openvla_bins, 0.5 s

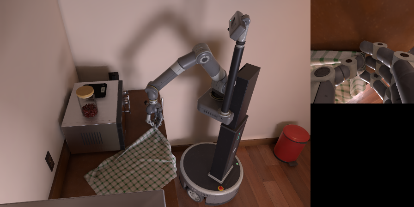R -8 147 1699, 4 88 47, 82 -29 49, 0, tips 0 -9 174, 30 4 176, 0 15 179, -30 5 176. Camera 2166, -1 -77 -64

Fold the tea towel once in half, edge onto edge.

129 132 139 131 128 129 0 128 128 128 128 128 128 128 128 128 128 128 128
